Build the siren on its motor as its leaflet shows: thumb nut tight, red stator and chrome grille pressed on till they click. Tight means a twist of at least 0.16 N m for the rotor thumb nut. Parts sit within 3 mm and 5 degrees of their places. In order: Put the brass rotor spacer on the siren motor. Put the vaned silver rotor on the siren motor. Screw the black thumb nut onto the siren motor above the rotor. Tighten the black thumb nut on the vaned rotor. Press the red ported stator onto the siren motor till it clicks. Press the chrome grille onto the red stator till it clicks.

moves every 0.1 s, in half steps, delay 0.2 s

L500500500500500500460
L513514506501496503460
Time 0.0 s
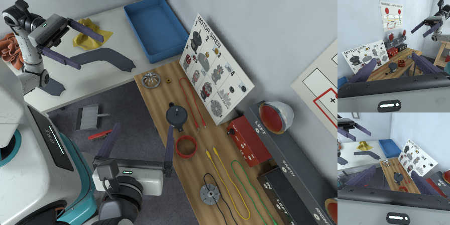C564 R477616300507551586600499493128e499640201 L428620368590522462464491407128e341675384

L531538518500490509460
L549560527502486514500
L563574536503482517460
L568582538504478520460
L570584539504478520471
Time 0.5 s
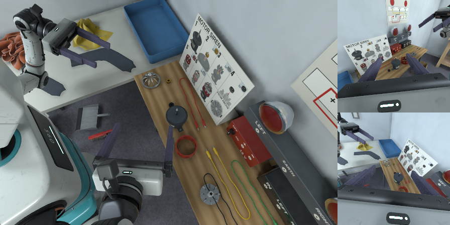C564 R477616300507551586600499493128e499640201 L438632374591531471473489404069e340675383

L570584539504478520500e521498508
L569584541504478520500e532502507
L567584540504478520500e539502506
L567584540504476520500e547504505
L568582538504476520500e557506502
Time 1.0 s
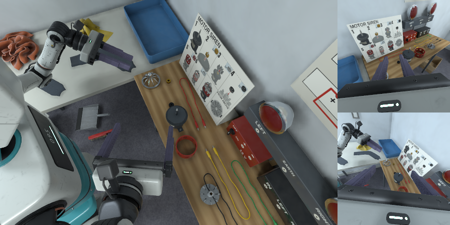C564 R477616300507551586600499493128e499640202 L458656384587549490495489401040e346675385

L568582538502478519500e564508496
L567582540502478519500
L565582539504478520500
L566582538504478520500
L566582538504478520500
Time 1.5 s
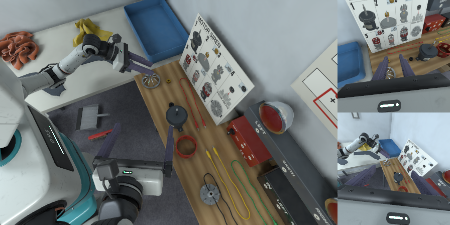C564 R477616300507551586600499493128e499640202 L476679395576565508517493402040e363677384

L561578535504478520500
L550568529503480517500
L536562522503486513500
L522558513
L511540505
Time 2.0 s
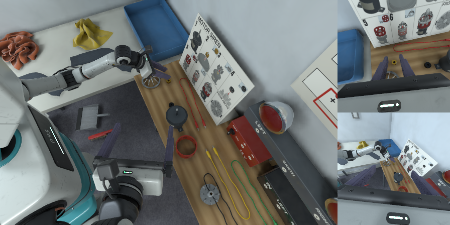C564 R477616300507551586600499493128e499640202 L491699403561576522534500406040e380676380

L502516501
L500502500
hold
hold
L502510501
L502528501
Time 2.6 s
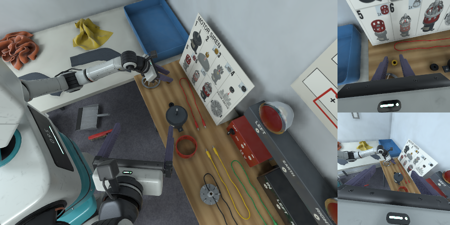C564 R477616300507551586600499493128e499640201 L492704403561576523535500406040e381677378

L502536501
L502532501
L500520500
hold
hold
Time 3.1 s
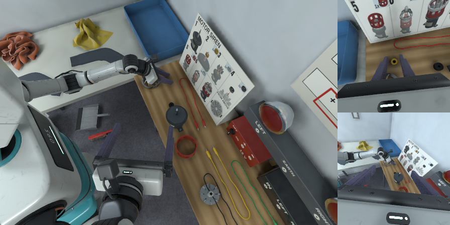C564 R477616300507551586600499493128e499640202 L493711404561576523535500406040e380679377

L499500502500498500460
hold
hold
hold
hold
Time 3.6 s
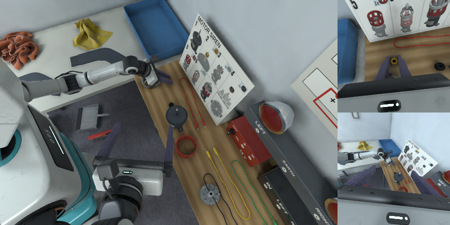C564 R477616300507551586600499493128e499640202 L492712404561576523536500407023e380679377

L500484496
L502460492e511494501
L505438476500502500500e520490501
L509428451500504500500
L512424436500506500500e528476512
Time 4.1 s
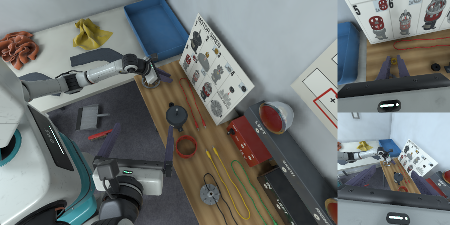C564 R477616300507551586600499493128e499640201 L493704401561576523535500406023e381678377

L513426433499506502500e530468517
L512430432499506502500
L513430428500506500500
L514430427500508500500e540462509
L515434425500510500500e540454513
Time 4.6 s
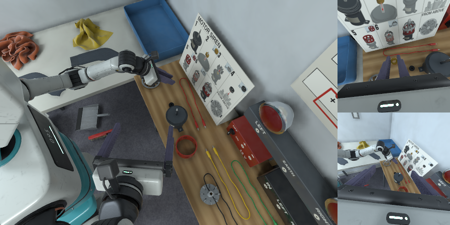C564 R477616300507551586600499493128e499640201 L496684383562576520530500405003e391672378

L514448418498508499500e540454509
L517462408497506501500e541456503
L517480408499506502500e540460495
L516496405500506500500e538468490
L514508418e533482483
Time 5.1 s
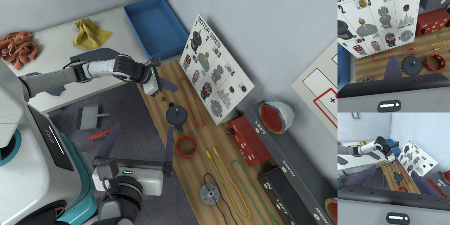C564 R477616300507551586600499493128e499640201 L500671359563576516524500403000e402660380

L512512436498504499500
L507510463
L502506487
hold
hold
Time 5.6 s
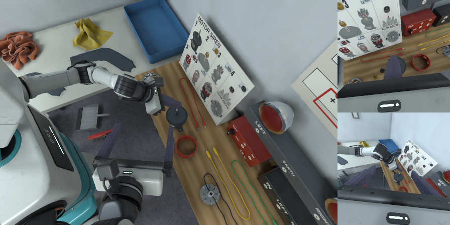C564 R477616300507551586600499493128e499640201 L502673345564576514522500402000e407658376

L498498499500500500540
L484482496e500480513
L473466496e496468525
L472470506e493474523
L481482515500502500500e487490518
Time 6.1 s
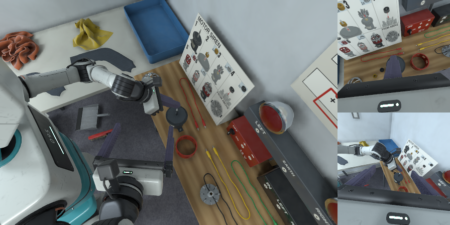C564 R477616300507551586600499493128e499640201 L499669344564576514522500402014e407654379

L487494525
L487508531500502500500
L484532541501504498500
L483556552500506496500
L479570559500506496500
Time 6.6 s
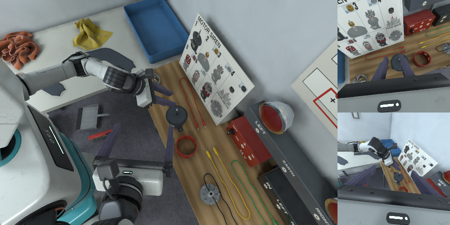C564 R477616299507551586600499493128e499640201 L495670352565575513520500402040e399655385

L477572560502506496500
L477572560502508496500
L479572561500508496500
L480570557500506496500
L482568549501504498500
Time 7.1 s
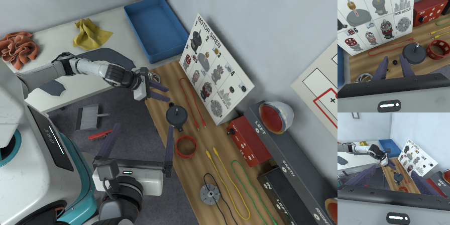C564 R477616300507551586600499493128e499640201 L489690368568572509513500401040e377663391

L488560530501502498500
L494548513
L497526505
hold
L500500500
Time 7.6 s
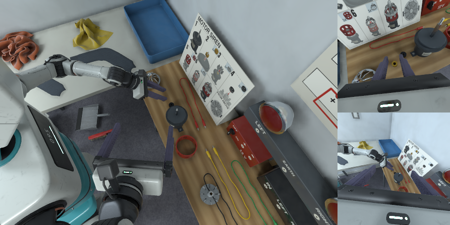C564 R477616300507551586600499493128e499640201 L486704376570571508511500401040e368667391

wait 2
L500500500
L500510500
L502528501500502500500
L500536500
L498532499
